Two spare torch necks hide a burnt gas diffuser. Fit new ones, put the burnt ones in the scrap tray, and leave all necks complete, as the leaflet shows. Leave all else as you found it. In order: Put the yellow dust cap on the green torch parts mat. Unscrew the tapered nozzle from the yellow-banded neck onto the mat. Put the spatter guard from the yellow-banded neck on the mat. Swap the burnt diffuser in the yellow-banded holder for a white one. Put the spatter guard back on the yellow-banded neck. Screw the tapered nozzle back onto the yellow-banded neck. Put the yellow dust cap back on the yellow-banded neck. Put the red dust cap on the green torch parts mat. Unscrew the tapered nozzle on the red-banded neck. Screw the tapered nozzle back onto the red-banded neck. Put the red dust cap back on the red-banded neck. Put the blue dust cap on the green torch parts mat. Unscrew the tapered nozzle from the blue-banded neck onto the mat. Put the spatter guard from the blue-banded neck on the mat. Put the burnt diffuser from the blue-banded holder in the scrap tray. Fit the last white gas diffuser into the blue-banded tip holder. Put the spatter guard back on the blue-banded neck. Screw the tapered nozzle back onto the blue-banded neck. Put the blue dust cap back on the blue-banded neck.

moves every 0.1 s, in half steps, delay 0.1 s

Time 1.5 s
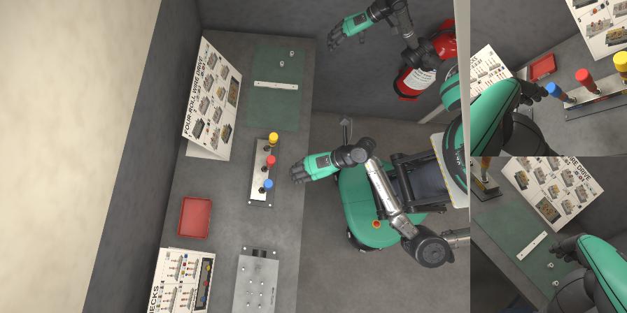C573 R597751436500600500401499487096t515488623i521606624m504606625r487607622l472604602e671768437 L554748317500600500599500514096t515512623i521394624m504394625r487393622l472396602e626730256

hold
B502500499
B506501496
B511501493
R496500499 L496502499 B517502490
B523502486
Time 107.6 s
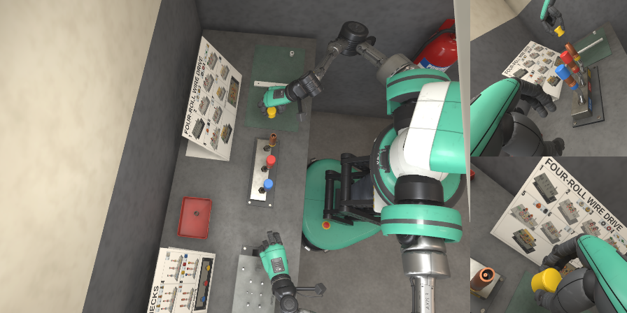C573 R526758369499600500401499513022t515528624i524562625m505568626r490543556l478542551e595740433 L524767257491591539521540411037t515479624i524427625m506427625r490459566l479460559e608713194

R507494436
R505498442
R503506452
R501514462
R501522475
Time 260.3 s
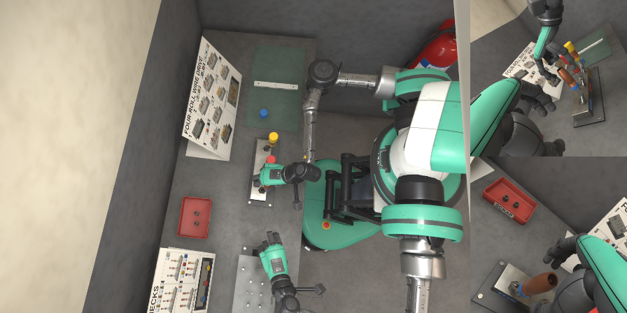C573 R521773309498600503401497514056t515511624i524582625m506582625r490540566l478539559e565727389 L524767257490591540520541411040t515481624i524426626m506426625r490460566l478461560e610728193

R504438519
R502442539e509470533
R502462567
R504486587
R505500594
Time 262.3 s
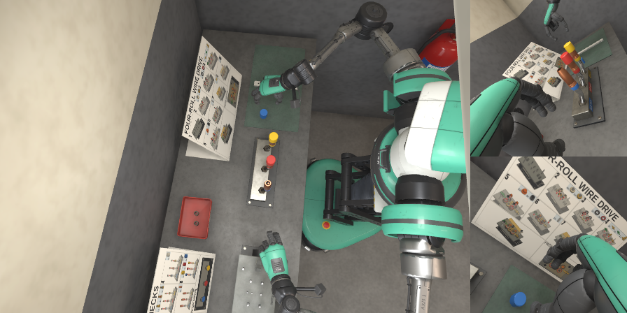C573 R522766389499600501401499513056t515511624i524582625m506582625r490540566l478539559e610727443 L524766257490591540520541411040t515481624i524426626m506426625r490460566l478461560e610728193

R495590530500500500500
R498590529
R499592519
R499590508
R499586502
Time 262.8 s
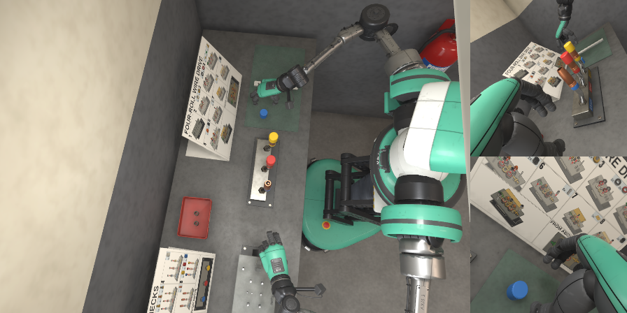C573 R521789397499600501401499513056t515511624i524582625m506582625r490540566l478539559e615732444 L524766257490591540520541411040t515481624i524426626m506426625r490460566l478461560e610729193

R498578499500500500500
R500568500e489514494
R500556500
R499540502
R499528502
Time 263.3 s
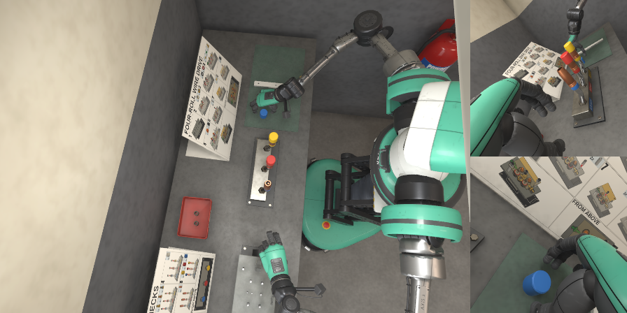C573 R521809397500600501401500513056t515511624i524582625m506582625r490540566l478539559e612737443 L524766257490591540520541411040t515481624i524426626m506426625r490460566l478461560e610729193

R500514500
hold
hold
hold
R499498497
R495496496
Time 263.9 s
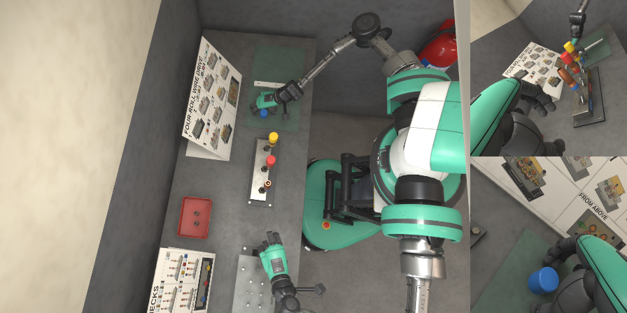C573 R521813397499600501401499513056t515511624i524582625m506582625r490540566l478539559e611739442 L524767257490591540520541411040t515481624i524426626m506426625r490460566l478461560e610729193

hold
hold
hold
Rt500506500i500495500m500495500
hold
Ri500495500m500495500
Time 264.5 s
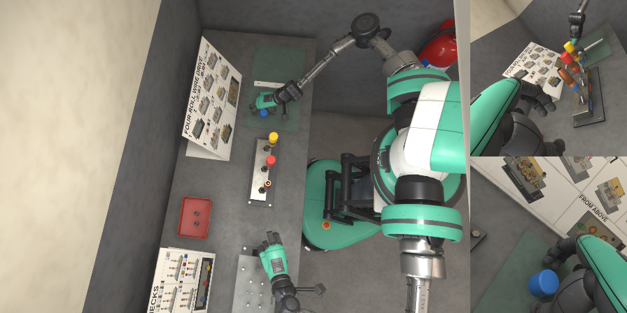C573 R520813397499600501401499513051t515514624i524580625m506580625r490540566l478539559e611739442 L524767257490591540520541411040t515481624i524426626m506426625r490460566l478461560e610729193

Rt500504500i500495500m500495500
Rt500504500i500495500m500495500
Ri500495500m500495500
Rt500503500i500495500m500495500
Rt500503500i500495500m500495500
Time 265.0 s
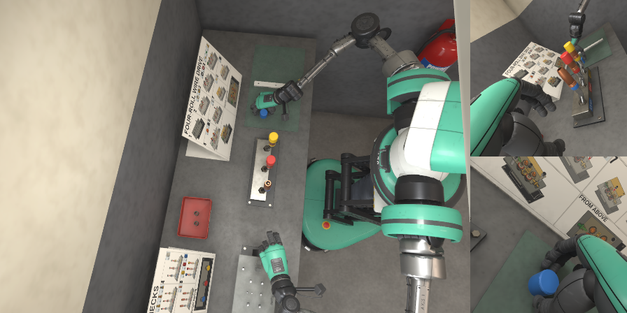C573 R520813397499600501401499513037t515520624i524572625m506572625r490540566l478539559e611739442 L524767257490591540520541411040t515481624i524426626m506426625r490460566l478461560e610729193

Rt500504500i500495500m500495500
Rt500504500i500495500m500495500
Rt500504500i500495500m500495500
Rt500499500i500497500m500500499
Rt501510498i499496499m500495498r500500499l501500499
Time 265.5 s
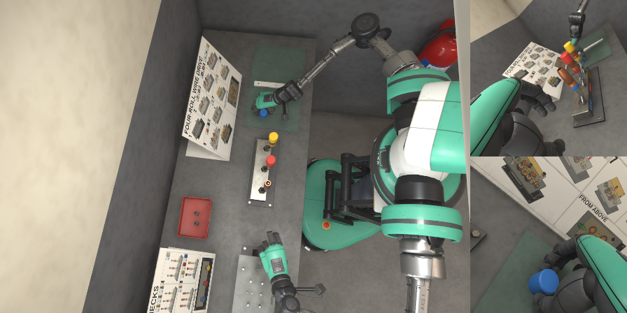C573 R520812397499600501401499513029t515522624i524566626m506566626r490540566l478539559e611739442 L524767257490591540520541411040t515481624i524426626m506426625r490460566l478461560e610729193

Rt502521494i498491497m500491496r500500497l501500497
Rt503530491i498487496m499487495
Ri498487496r500500497
Rt502520495i499490497m500489497r500500497l501500498
R501492498t501519495m500490497l501501498
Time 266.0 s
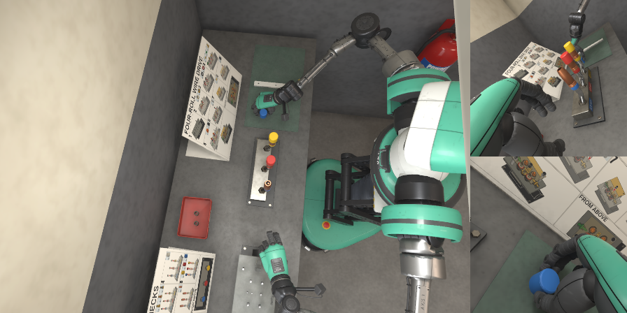C573 R520813397499600501401499514025t515525624i524565625m505566625r490540562l479539556e611739442 L524767257490591540520541411040t515481624i524426626m506426625r490460566l478461560e610729193

R501480498r500500497l500501498
R500464500r500501497l500500498
R499450502
R499438502r500501497l500501498
R502426501498500499500
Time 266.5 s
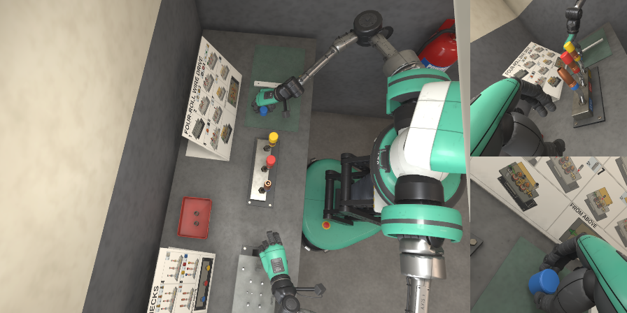C573 R520804397499600501401499514026t515525624i524565625m506566626r490541559l479539553e612737443 L524767257490591540520541411040t515481624i524426626m506426625r490460566l478461560e610729193

R501416496
R500408496t502521494m500489496r500501499l500501499
R502406490t502524493i498489497m500488495
R503408480t503526491i498487496m500486494r500501499e492472499
R506410472t503528491r500501499
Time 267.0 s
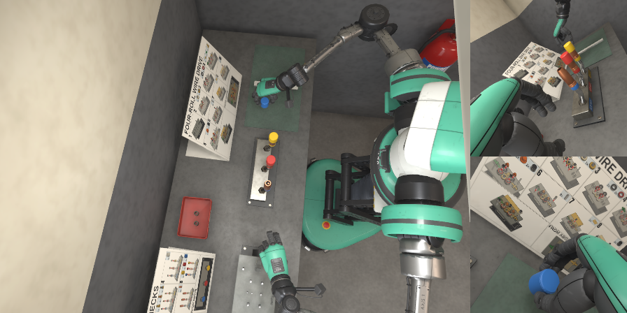C573 R521781395499600500401499514025t515525624i524565625m506566625r490542557l478541551e614731444 L524767257490591540520541411040t515481624i524426626m506426625r490460566l478461560e610729193

R506410466
R509422454t503527491
R512436440
R513458426498500499500
R510476416e446488473
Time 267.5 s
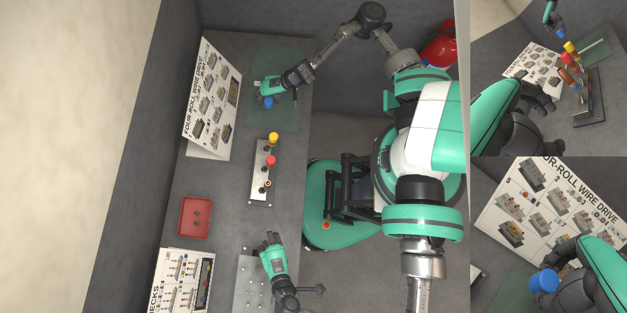C573 R523761383499600500401499514025t515525624i524565625m506566625r490542556l478541551e608726442 L524767257490591540520541411040t515481624i524426626m506426625r490460566l478461560e610728193

R510486410 Le500506500
R510488410
R507492408e433492456
R501490406
R497494407
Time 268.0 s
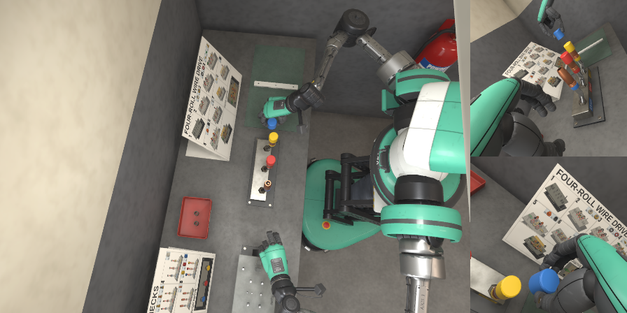C573 R525758359499600499401500514025t515525624i524565625m506566625r490542556l478541551e592724433 L524767257490591540520541411040t515481624i524426626m506426625r490460566l478461560e610729193

R494496408
R492498409498500499500
R490498408e447488426
R488496408
R488496406
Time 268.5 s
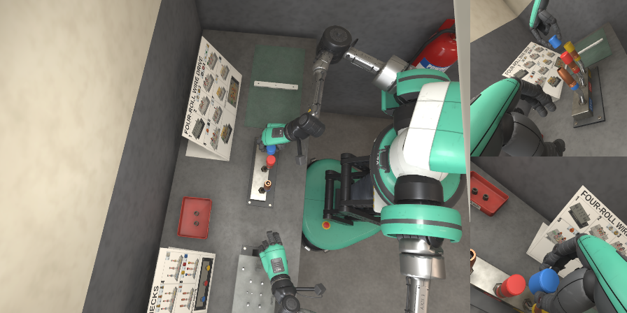C573 R523757333500600499401500514025t515525624i524565625m506566625r490542556l478541551e573721411 L524766257490591540520541411040t515481624i524426626m506426625r490460566l478461560e610729193

R490500408
R490502413
R491512426e478498434
R495524445
R496528464
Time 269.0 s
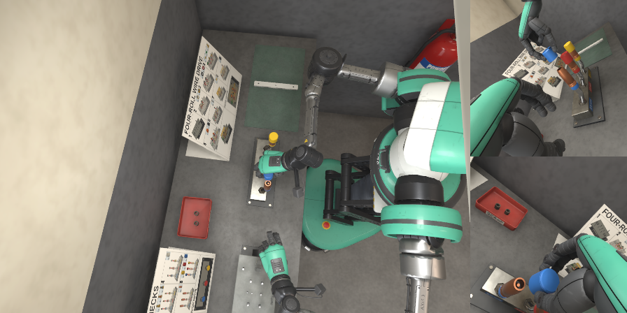C573 R521759313500600499401501514025t515525624i524565625m506566625r490542556l478541551e566720395 L524767257490591540520541411040t515481624i524426626m506426625r490460566l478461560e610729193

R500528483497500501500
R500522496
hold
hold
hold
